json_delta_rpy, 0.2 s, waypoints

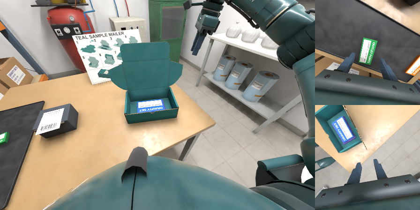R 572 -249 266, 4 17 -98, 97 -25 0, 36. L 398 638 93, 0 0 -100, -88 -48 0, 70. Base. Camera 109 -12 433, 68 -11 -72, -15 -99 0

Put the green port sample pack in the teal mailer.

{"right": {"position": {"x": 0.0, "y": 0.1, "z": 0.0}}, "left": {"position": {"x": 1.3, "y": -1.7, "z": -16.0}}}
